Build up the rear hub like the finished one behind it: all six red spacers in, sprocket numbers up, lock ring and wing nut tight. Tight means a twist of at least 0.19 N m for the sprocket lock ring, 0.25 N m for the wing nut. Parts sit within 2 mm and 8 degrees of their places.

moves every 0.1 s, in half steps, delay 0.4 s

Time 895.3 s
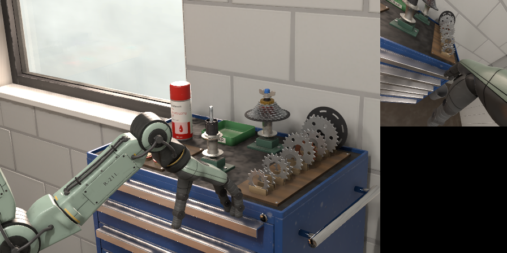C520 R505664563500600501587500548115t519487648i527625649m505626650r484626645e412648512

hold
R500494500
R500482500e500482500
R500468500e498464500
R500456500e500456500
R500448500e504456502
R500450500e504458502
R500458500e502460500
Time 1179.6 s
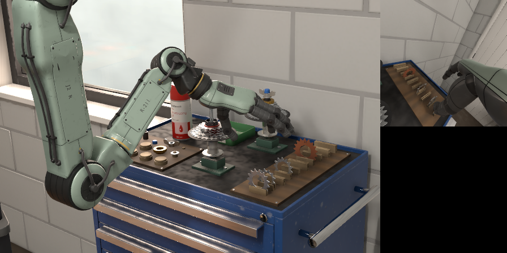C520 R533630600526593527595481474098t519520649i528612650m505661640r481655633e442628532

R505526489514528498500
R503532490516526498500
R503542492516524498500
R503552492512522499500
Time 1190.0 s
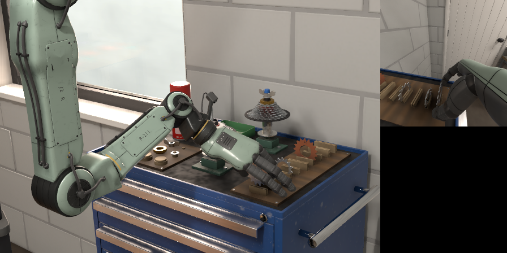C520 R539653592542584535572493431097t517506649i528584649m505661640r481655633e437628525

R500488500
R498476500
R498464500498498500500
R498454502494492499500
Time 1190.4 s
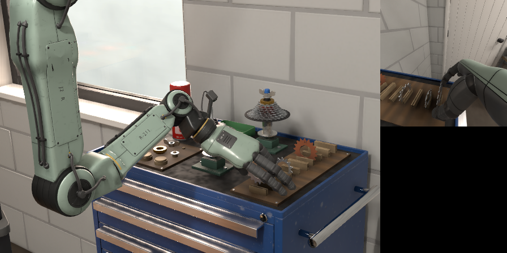C520 R539652592542584535572493431097t517506649i528584649m505661640r481655633e437628526

R499450508490486499500
R497450510486480498500
R497456512484476498500
R496464515484476498500
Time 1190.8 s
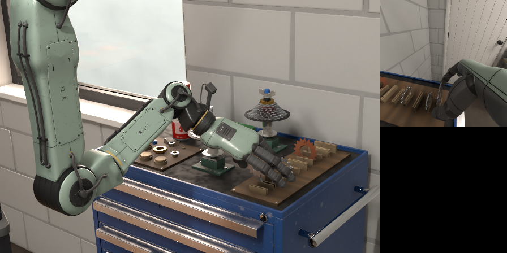C520 R539645592542584535574491433097t517506649i528584649m505661640r481655633e438628527

R496464515484478498500
R495464513484478498500
R498466514484476498500
R498468516484476498500
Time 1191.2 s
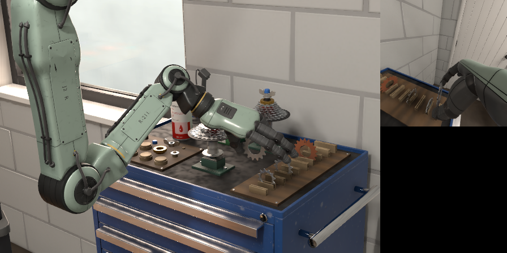C520 R538636595537587532583484446097t517506649i528584649m505661640r481655633e440628529

R496468517484478498500
R492470517485478496500
R490474519485476496500
R490478521483476496500
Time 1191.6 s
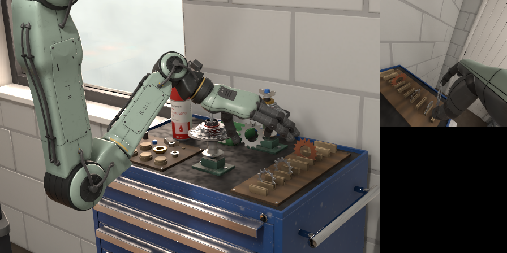C520 R537629598533591526591477464097t517506649i528584649m505661640r481655633e442628531

R490480521483478496500
R491482523483478494500
R489484523483478494500
R487484524483478494500
